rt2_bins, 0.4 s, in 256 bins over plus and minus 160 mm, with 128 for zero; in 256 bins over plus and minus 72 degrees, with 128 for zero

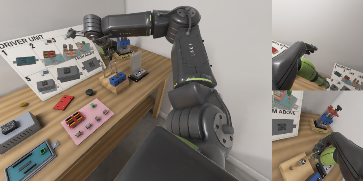R 534 -374 153, 7 -10 -99, 58 -80 12, 1, tips 16 39 124, 24 57 126, 6 53 125, -10 40 62, -21 39 56. L 398 192 465, 65 -64 -41, -76 -54 -37, 96, tips 15 12 123, 21 -106 124, 4 -106 125, -13 -107 122, -28 -104 102. Base. Head -50 45. Camera 74 -63 441, 45 -54 -71, -76 -64 0

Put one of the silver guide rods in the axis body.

0 128 128 159 128 128 128 255 128 128 128 128 128 128 128 128 128 128 128 126 128 129 127 128 128 128 128 128 128 0 128 128 128 128 128 128 128 128 128 128 128 128 128 128 128 128 128 128 128 128
